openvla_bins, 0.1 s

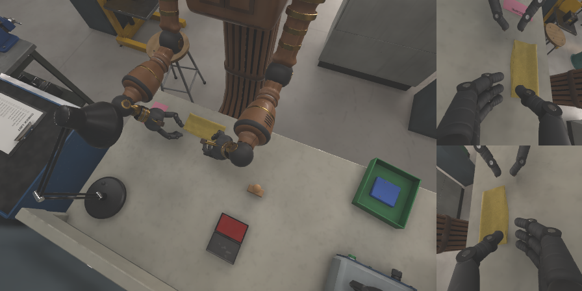R -169 -70 880, 72 30 62, -38 92 0, 20, tips 0 -19 145, 23 18 147, 0 18 146, -23 18 147. L -25 -10 845, -41 -16 90, 38 -93 0, 20, tips 0 20 145, 23 -18 147, 0 -17 147, -23 -18 147. Camera 840, -8 -36 -93

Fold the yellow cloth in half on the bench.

123 120 122 119 125 131 41 128 128 128 128 128 128 128 128 128 128 128 128 134 125 119 119 125 130 40 128 128 128 128 128 128 128 128 128 128 128 128
